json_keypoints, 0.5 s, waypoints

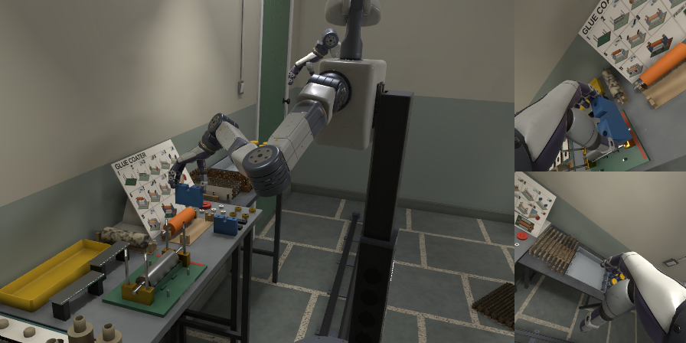R 341 -423 515, 0 0 -100, 100 0 0, 96, tips 15 -12 123, 21 106 124, 4 106 125, -13 107 122, -28 104 102. L 449 337 245, -2 17 -99, -100 -9 0, 82, tips 15 0 125, 21 -97 126, 4 -97 125, -12 -92 122, -28 -93 107. Base. Camera -241 1412 701, 37 -88 -30, -91 -40 4
{"right": {"points": [340.7, -422.7, 635.3, 282.7, -422.6, 515.3, 398.7, -422.6, 515.3], "thumb": [15.0, -12.0, 123.1], "index": [21.1, 105.7, 124.2], "middle": [4.0, 106.2, 125.3], "ring": [-12.5, 106.7, 121.6], "little": [-28.1, 104.4, 102.2]}, "left": {"points": [450.5, 317.0, 363.4, 397.8, 333.0, 245.2, 499.5, 341.9, 245.2], "thumb": [15.5, 0.2, 125.3], "index": [21.4, -96.7, 125.6], "middle": [4.2, -97.1, 125.2], "ring": [-12.2, -92.0, 121.8], "little": [-27.8, -93.3, 107.3]}, "base": [0.0, 0.0, 0.000]}

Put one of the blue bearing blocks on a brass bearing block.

{"right": {"points": [340.2, -422.4, 635.3, 282.2, -422.5, 515.3, 398.2, -422.5, 515.2]}, "left": {"points": [447.0, 406.6, 373.7, 401.7, 423.3, 255.5, 488.8, 431.0, 255.5], "thumb": [15.5, -32.8, 124.3], "index": [21.0, -77.1, 126.8], "middle": [4.3, -84.4, 124.5], "ring": [-12.2, -91.8, 121.8], "little": [-27.9, -94.2, 107.5]}, "base": [0.0, -0.1, 0.000]}
